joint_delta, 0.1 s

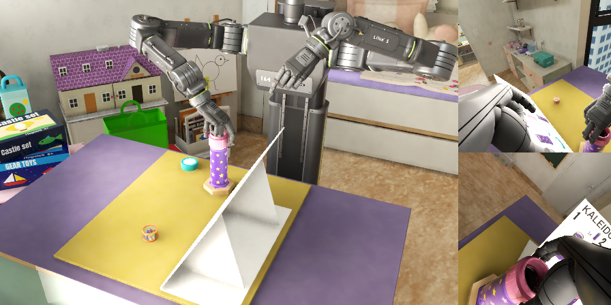R joints 107 48 -110 111 117 -49 -34, 455 -93 186, 0 -3 -100, 7 100 -3, 66, tips 12 0 104, 20 79 105, 5 79 105, -8 34 55, -18 32 50. L joints 111 55 -80 117 97 -65 67, 465 86 386, -11 -49 -87, -98 20 1, 38, tips 12 -5 105, 13 -74 105, 5 -37 62, -9 -34 55, -19 -33 49. Torso joints 698. Base. Camera 1560 408 868, -79 -33 -52, -39 92 0

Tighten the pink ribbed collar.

R423421582350648273094501t500500500i500500500m500500500l500500500 L500501500501500500500501t500501500i500500500m500500500r500500500l500500500 B500500500
